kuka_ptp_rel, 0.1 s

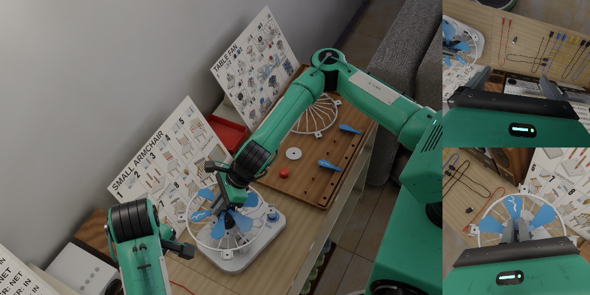R joints 92 26 -93 109 -114 61 46, 591 41 219, 41 40 -82, 70 -71 0, 11. L joints 106 56 -75 100 105 -116 49, 537 335 428, 0 0 -100, 0 100 0, 110. Torso joints 602. Base. Camera 140 598 1322, 37 -53 -76, -87 -47 -10

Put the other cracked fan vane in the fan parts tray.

R: PTP_REL {A1 0.28, A2 0.01, A3 0.27, A4 -0.07, A5 0.47, A6 0.23, A7 -0.22}
R: GRIP(7.3)
